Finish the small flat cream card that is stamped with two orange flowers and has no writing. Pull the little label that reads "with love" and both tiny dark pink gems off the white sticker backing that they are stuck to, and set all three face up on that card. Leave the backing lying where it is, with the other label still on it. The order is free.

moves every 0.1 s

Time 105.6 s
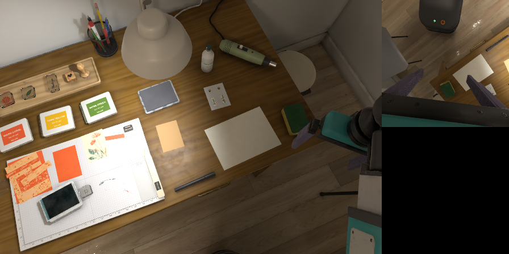C570 R581671297500600500407500537128e578607272

hold
R499501502500501500500
R497502504501503500500
R495504508503507501500
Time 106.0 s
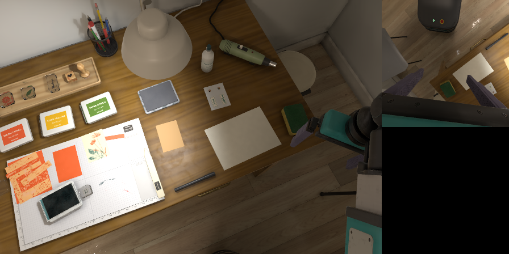C570 R580672298500600501408500540128e578607273

R493507513505511501500
R491508517506514501500
R488508520506516502500
R487508521507518503500
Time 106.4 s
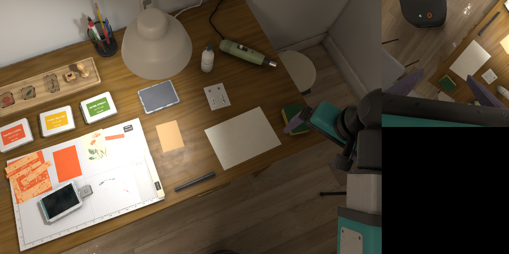C570 R576675305499600510419493559128e575610274

R487509521507518504500
R487508520507517504500
R487507520507517505500
R487507520506517505500
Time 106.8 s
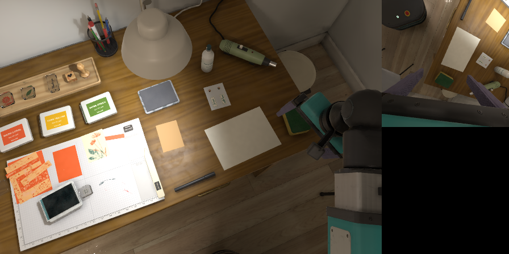C570 R570679314496598520438482577128e572614275

R486507520506517506500
R486507520506517506500
R486506519506517507493
R486506518506516507500
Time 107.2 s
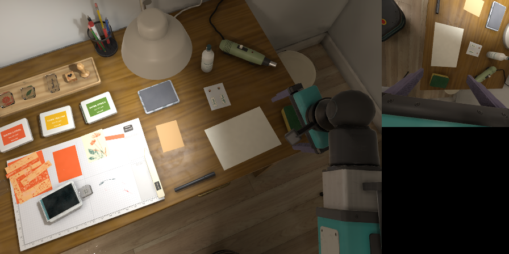C570 R564682322493595529462471588127e568617277

R486507517505516507486
R485507517505516508500
R485506518505516509493
R486506517505516509500
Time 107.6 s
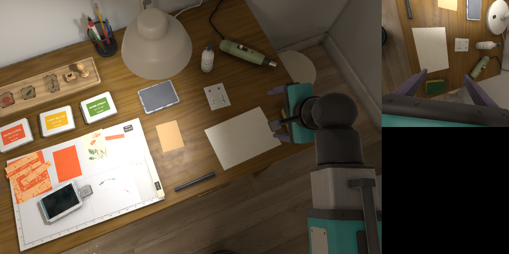C570 R558685330490592538488461591107e565622278

R486505516505516509493
R485506516504516509500
R485506515504515510494
R485507515504515510500
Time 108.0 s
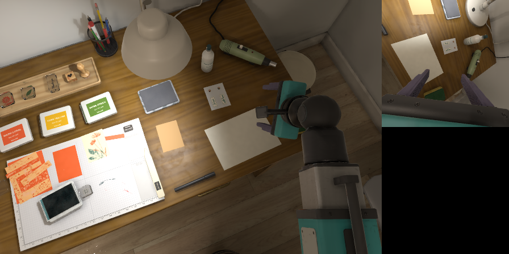C570 R551688336487588546515456589094e561626279

R485507514503515511493
R485507513503515511500
R486507513503515511493
R486508512503515511500
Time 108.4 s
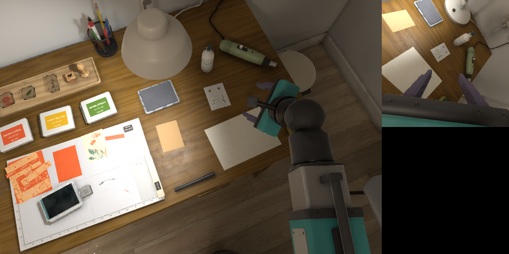C570 R545691342485584552542458580080e558631280

R486509512502514512500
R485509511502514512500
R485509511502514513500
R486511510502514513500
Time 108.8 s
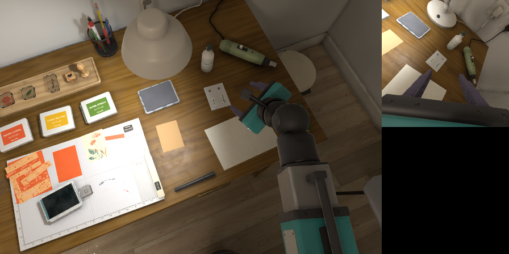C570 R538695347481579558565466568080e554637281

R487511509501514513500
R486511508501514513500
R486511508501513513500
R487512507500513513500
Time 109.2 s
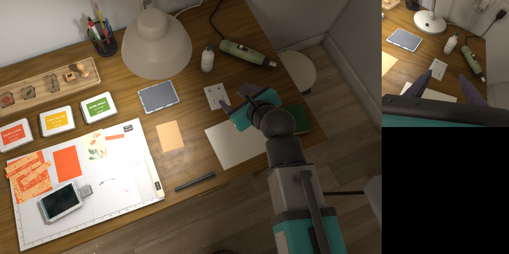C570 R532700350479575563583480552080e551644282

R488513507500513513500
R488513506500512512500
R489512505500511512500
R491509503500509509500
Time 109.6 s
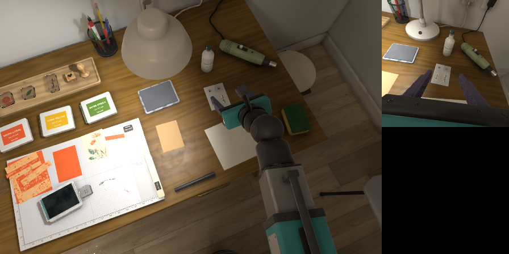C570 R527705353477571567593496536080e547651282

R495506502500506506500
R497503501500503504500
hold
hold
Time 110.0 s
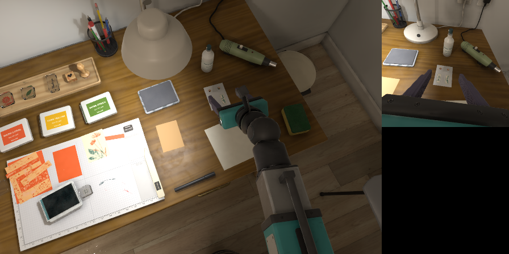C570 R526706353477570568595501532080e546653282

R500501501500500499460
R501504504500500499460
R501508508500500500460
R502513511
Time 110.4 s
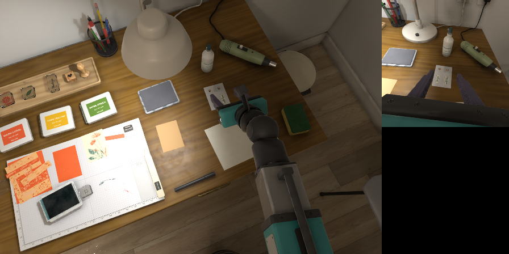C570 R526709355477570568595500532057e546655283

R502517512500501500460
R502519510500501500477
R501520507
R501520505
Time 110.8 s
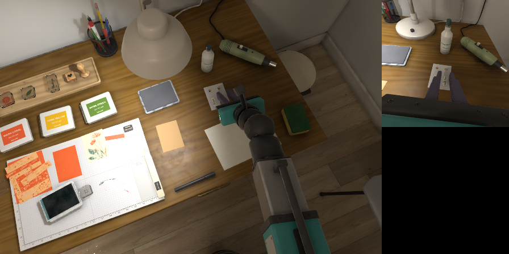C570 R527717359477570568595500531023e546661288

R501518503
R500514501
R500510500
R500505500
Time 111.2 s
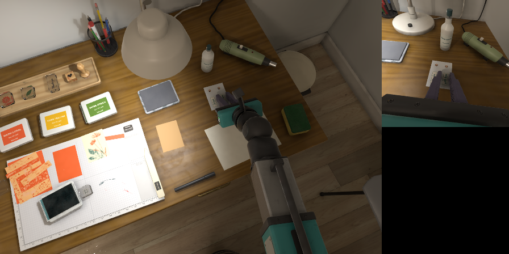C570 R527723360477570568595500531023e546667289

hold
hold
R500500500500500500490
hold
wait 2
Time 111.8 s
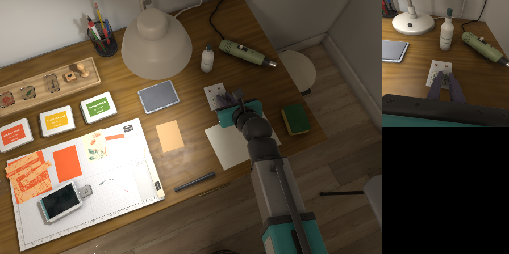C570 R527723360477570568595500531016e546667289

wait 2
R500499500500500500497
R500497500
R500493500
R500489500
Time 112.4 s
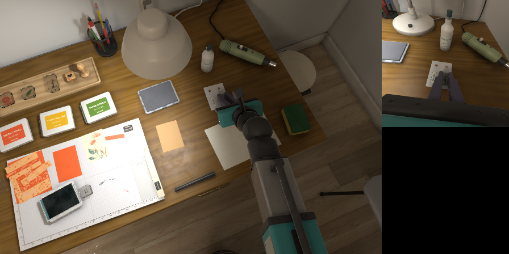C570 R527722360477570568595500531015e546666288

R500487500
R500489500
R500492500
hold
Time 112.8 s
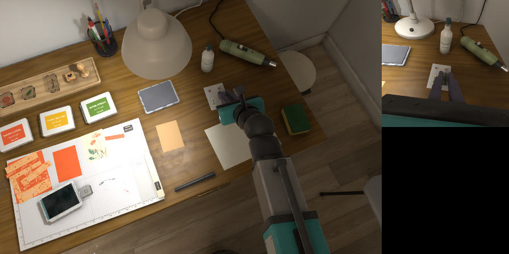C570 R527717360478570568595500531015e546662288

hold
hold
R498494500
R494488500500499500500
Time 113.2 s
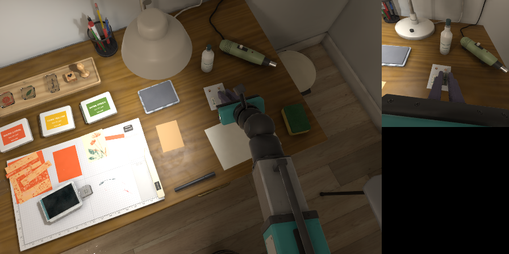C570 R527716360477570568595500531015e546661288

R483483498500498500500
R470481495500496500500
R458482492500494500500
R452485490501493500500
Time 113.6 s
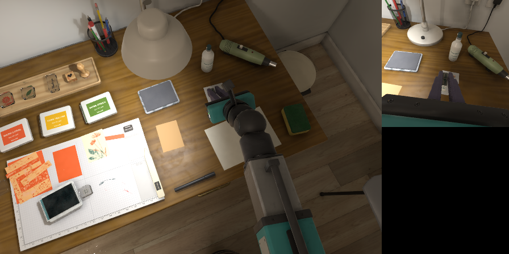C570 R515708358474570567593500537015e538655287

R448488488501493500500
R447490487500493501500
R448493485500492501500
R448496483500492500500
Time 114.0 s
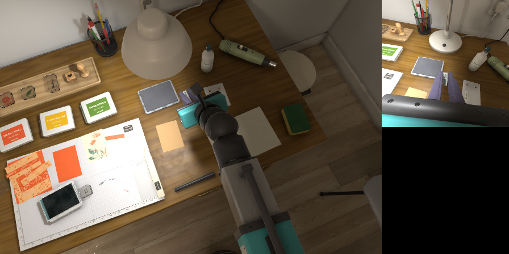C570 R493704352467569564589500546015e524651284

R448497482500492500500
R449497481500492501500
R450498479500492501500
R450499477500492501500
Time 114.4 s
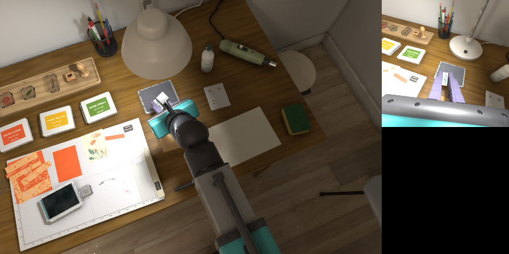C570 R471703343460569560583500556015e509651279

R451501476500492501500
R452503475500493500500
R453504473500493500500
R453505472500492501500
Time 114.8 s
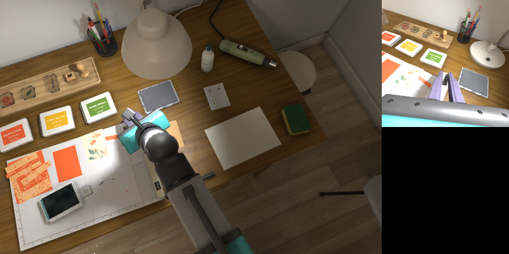C570 R450704332454569555577500564015e495652272

R455507471500492501500
R457509470500493501500
R461512472500493500500
R468514477500494500500
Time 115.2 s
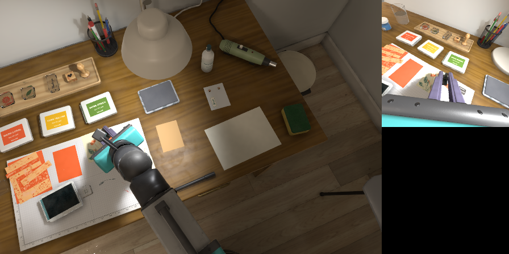C570 R432708319448569551569500572015e483655265

R480515485500496501500
R491513492
R497507497
R499502499
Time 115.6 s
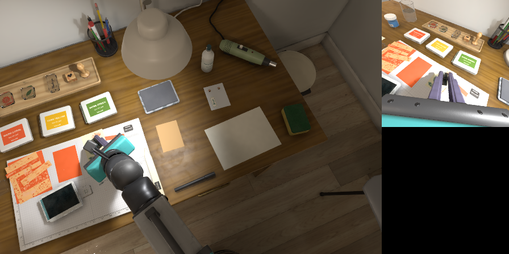C570 R426713315446568549567500574015e480660262

hold
hold
R498502503
R495505505
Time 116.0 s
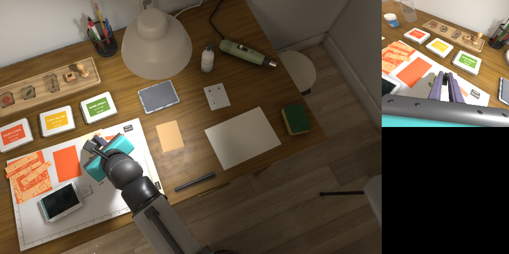C570 R425714316446568549567500574015e480660263

R493508506500501500500
R493510506
R495511506500501500500
R497511504
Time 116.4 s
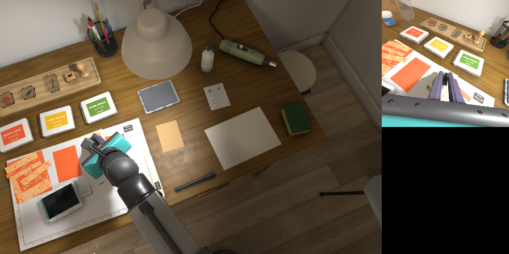C570 R423718318446568549568500573015e476664265

R498510502
R499507501
R500504500
R501502500500500500507
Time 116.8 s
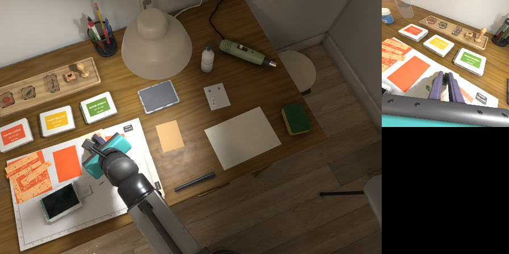C570 R422721318446568549568500573015e476667265

hold
hold
hold
hold
hold
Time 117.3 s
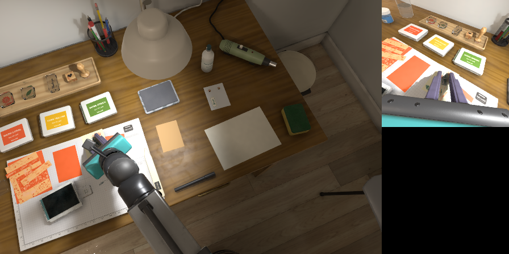C570 R423721318446568549568500573022e476667265

R500494500
R502487502
R509481508500502500500
R518479516500504500500
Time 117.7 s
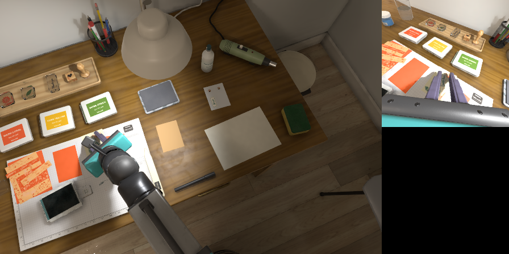C570 R424716320447568550569500573022e477663266

R528481524500505500500
R536485530500506500500
R541489532500507500500
R542492531500507500500
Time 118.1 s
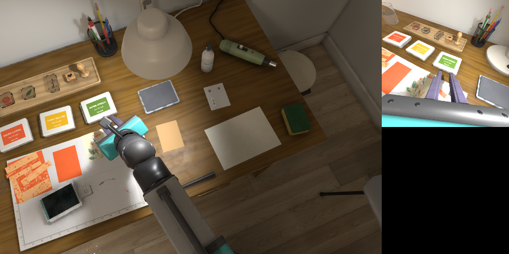C570 R438709332451568554575500567022e487657274

R543495530500507500500
R544496530500507500500
R545497528500508500500
R546498527501508499500
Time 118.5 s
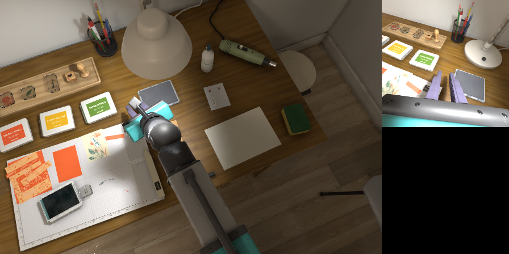C570 R457708345457569559581501558022e499655282

R546499525501507499500
R547499524500507500500
R548500523500507500500
R549502522500508500500
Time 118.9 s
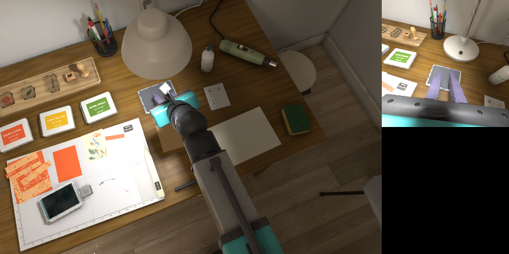C570 R477707355463568563587501550022e512655288

R549503521500508500500
R549504519501507499500
R549506517501507499500
R549508516500507500500
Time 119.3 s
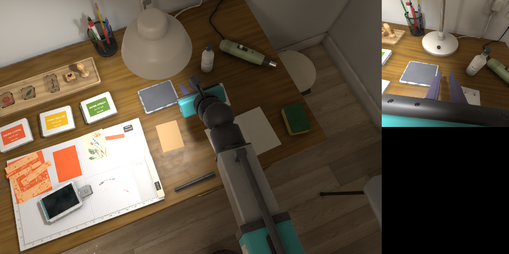C570 R498709364470568567591500541022e526657293

R550511515500507500500
R549514513500507500500
R541517510500506499500
R532519508500505499500
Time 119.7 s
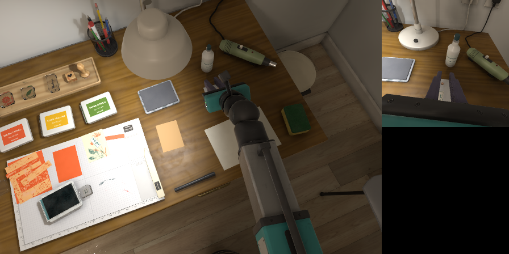C570 R518715369476568569595500532022e539662297

R520518504
R510514502500502500500
R503507500
R500503500
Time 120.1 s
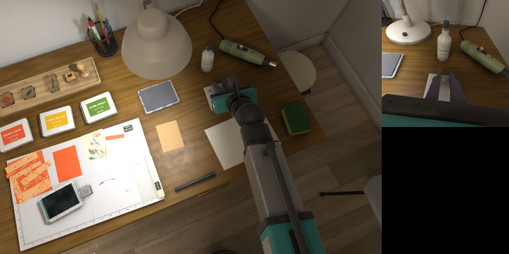C570 R524721371479568570596500529022e543667298

hold
hold
R500502500
R500505500
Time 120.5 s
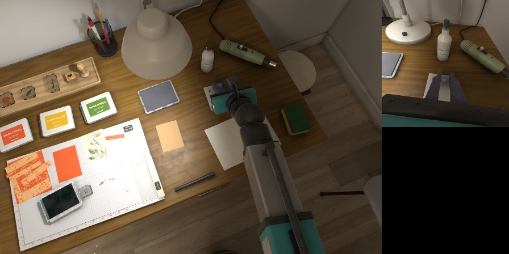C570 R524721371479568570596500529022e542667298

R500505500
R500503500
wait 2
R500501500
R500501500500500500486
hold
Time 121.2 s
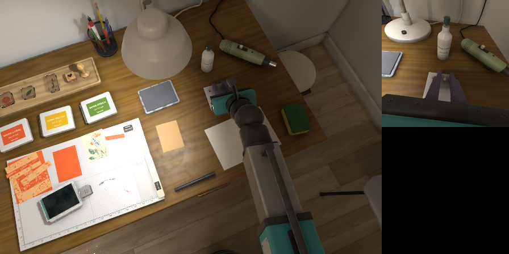C570 R524723371479568570596500529022e542669298

hold
hold
hold
hold
R499501500500500500497
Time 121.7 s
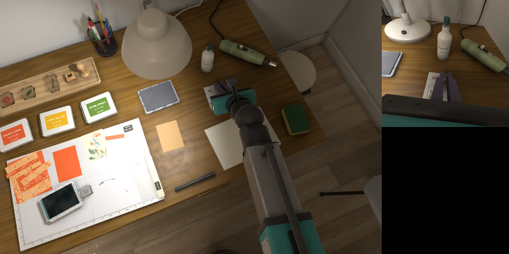C570 R524723371479568570596500529009e542669298

R499499500
R500496500
R500491501
R500488501
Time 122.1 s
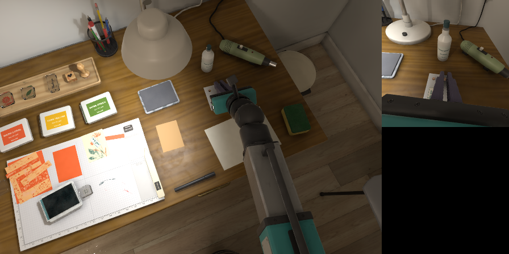C570 R524720371479568571596500529009e542667298

R500488500
R500490500
R500494500
hold
